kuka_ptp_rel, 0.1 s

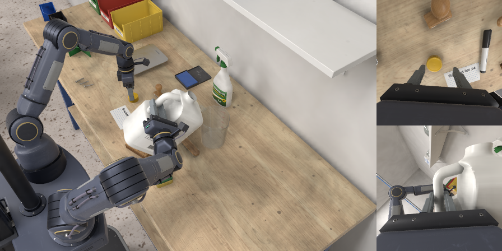R joints 27 27 27 120 94 60 69, 463 -35 314, 36 92 14, 72 -18 -67, 24. L joints -1 43 -26 83 4 53 134, 523 326 55, -2 -10 -99, -44 -89 10, 70. Torso joints 592. Camera 71 -844 1218, 36 56 -75, 83 -55 -1

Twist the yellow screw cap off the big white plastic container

R: PTP_REL {A1 -2.04, A2 1.28, A3 0.60, A4 -1.36, A5 4.03, A6 -2.91, A7 1.60}
R: GRIP(0.0)
L: PTP_REL {A1 1.11, A2 -0.38, A3 0.69, A4 -0.06, A5 2.19, A6 1.07, A7 0.90}
